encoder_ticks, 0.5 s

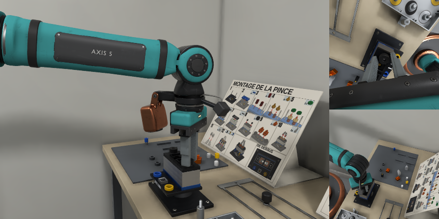R joints 17 -4 101 0 82 -137, 594 -165 122, 0 0 -100, -87 -50 0, 30. Camera 221 -653 364, 52 83 -19, 85 -53 -1
2244,2005,3202,2050,2982,487,30

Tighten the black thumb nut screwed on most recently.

2245,2007,3202,2052,2984,143,3
